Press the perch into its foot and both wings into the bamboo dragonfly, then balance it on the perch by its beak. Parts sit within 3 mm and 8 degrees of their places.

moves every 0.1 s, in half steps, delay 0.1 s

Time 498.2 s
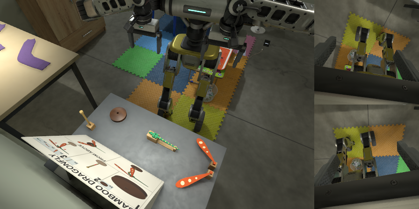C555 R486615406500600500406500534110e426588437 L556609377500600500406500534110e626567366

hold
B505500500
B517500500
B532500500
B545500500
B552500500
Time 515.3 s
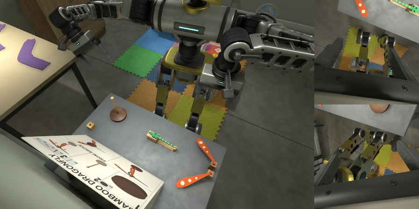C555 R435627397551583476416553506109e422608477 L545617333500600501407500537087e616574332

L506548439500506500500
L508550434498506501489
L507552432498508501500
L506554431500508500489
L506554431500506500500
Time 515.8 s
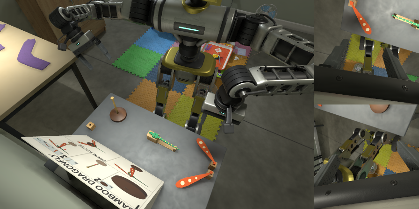C555 R435627397551583476416553506109e422608477 L546631315500600501410500543055e616582330

L507552432498506501490e491518495
L507554437498506501500
L506556441498506501492
L506560450498506501500
L503562460498504501496
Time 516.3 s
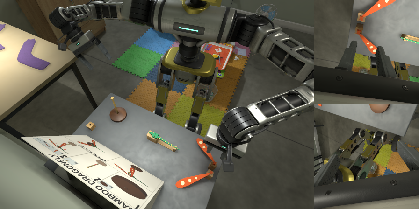C555 R435627397551583476416553506109e422608476 L548645299500600501412500548037e614587329

L502560473
L502554484
L500546489
L499538492499500498497e490510497
L500528496
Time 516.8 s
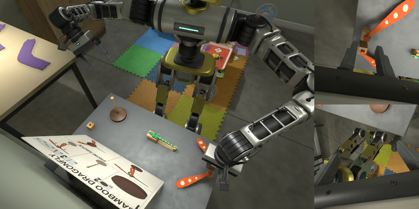C555 R435627397551583476416553506109e422608476 L549661292500600501413500550033e610594328

L501516497
hold
hold
hold
L500502500501500502503
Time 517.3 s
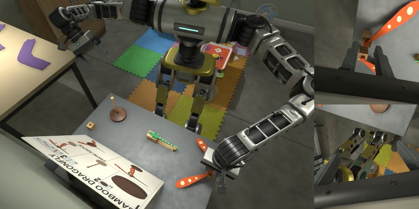C555 R435627397551583476416553506109e421608476 L549665291501600500413500550030e609595327

L499506498501500502493
L500512500
L501516502500500500490
L501516502
L500516500
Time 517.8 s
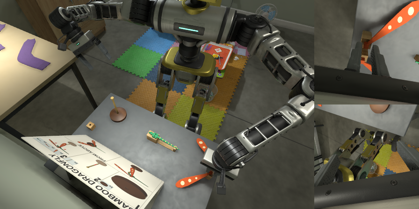C555 R435627397551583476416553506109e421608476 L549667291500600501413500550018e609596327

L499512498498500501500
L501508497
hold
L500502500500500500503
hold
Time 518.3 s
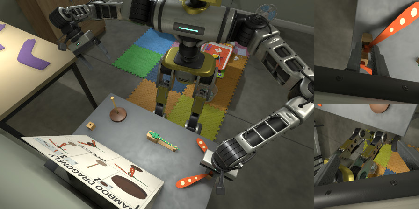C555 R435627397551583476416553506109e421608476 L549670291500600500413500550019e609598328

L500500500500500500495
L500500500
hold
hold
L501498502
L501496502
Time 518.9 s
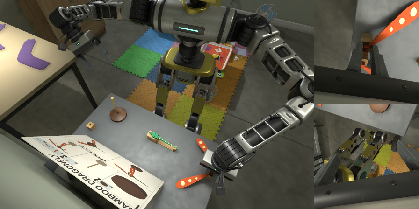C555 R435627397551583476416553506109e421608476 L549670291500600500413500550016e609598328

hold
L500498500
L500498500500500500484
hold
hold
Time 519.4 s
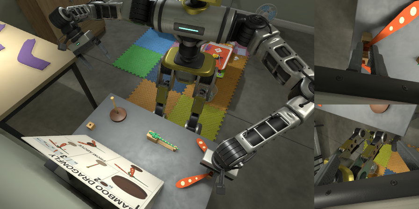C555 R435627397551583476416553506109e421608476 L549669291500600500413500550009e610597328

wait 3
L500496500
L498492501
L498484501
L499478503
L497472503
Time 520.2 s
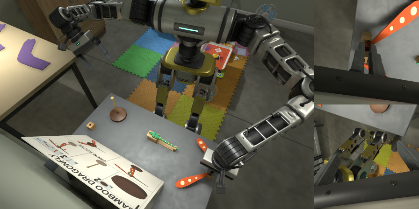C555 R435627397551583476416553506109e421608476 L549667291500600500413500550009e610596328

L492468507
L484474519
L473482530e490486496
L467490535
L462496539
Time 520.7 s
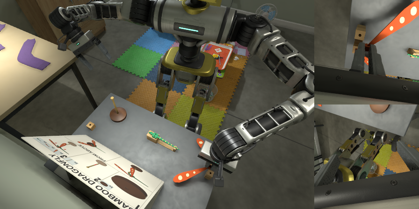C555 R435627397551583476416553506109e422608476 L544660296500600500413500550009e609593327

L456498542
L453496543
L448498543
L446500542
L442500539e453498491
